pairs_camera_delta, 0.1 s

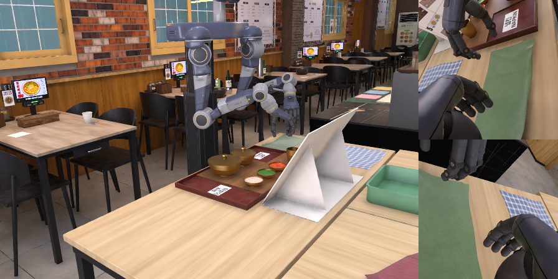R 342 -28 1709, 4 96 28, 97 -10 23, 52, tips 15 13 124, 21 80 125, 4 80 125, -13 81 121, -28 83 109. L 407 -86 1876, 3 96 28, 11 -28 95, 52, tips 15 -14 125, 21 -80 125, 4 -80 125, -13 -81 121, -28 -83 109. Base. Camera 547, -4 -96 -28

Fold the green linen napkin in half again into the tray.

R: position x=+9 y=+0 z=+3 rotation rx=-0.3 ry=-7.2 rz=-2.1 grip=+1 thumb thumb_x=+0 thumb_y=+0 thumb_z=+0 index index_x=+0 index_y=+0 index_z=+0 ring ring_x=+0 ring_y=+0 ring_z=+0 little little_x=+0 little_y=+0 little_z=+0 | L: position x=-8 y=+4 z=-3 rotation rx=+0.4 ry=+7.3 rz=+1.9 grip=+1 thumb thumb_x=+0 thumb_y=+0 thumb_z=+0 index index_x=+0 index_y=+0 index_z=+0 ring ring_x=+0 ring_y=+0 ring_z=+0 little little_x=+0 little_y=+0 little_z=+0 | base forward=+0 left=+0 turn_left=+0.0
